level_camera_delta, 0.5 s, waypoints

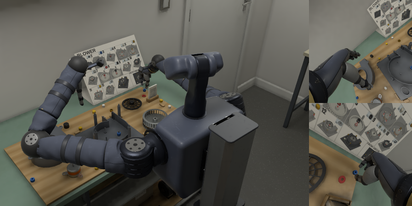R -39 995 1625, 0 100 0, -61 0 79, 14, tips 15 27 124, 15 68 126, 7 44 74, -10 40 66, -21 39 59. L -318 755 1132, 0 100 0, 62 0 -79, 96, tips 15 12 123, 21 -106 124, 4 -106 125, -13 -107 122, -28 -104 102. Base. Camera 1050, 1 57 82, 100 -2 0

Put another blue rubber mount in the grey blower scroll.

R500530502500500500501t500499500i500500499m500500501r500500499l500500500 L500500500 B500500500
